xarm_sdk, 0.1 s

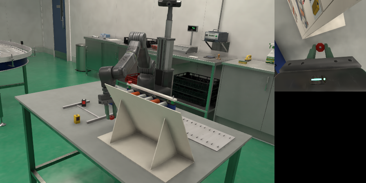R 709 356 61, 6 25 -97, 98 -22 0, 29. Base. Camera 1420 1218 569, -68 -66 -31, -71 71 6
arm.set_servo_cartesian([709.5, 356.3, 60.7, 179.8, -15.2, 77.2])
arm.set_gripper_position(221)
base.move(0.0, 0.0, 0.0)

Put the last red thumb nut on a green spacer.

arm.set_servo_cartesian([669.6, 364.9, 95.8, 179.7, -14.3, 82.9])
arm.set_gripper_position(105)
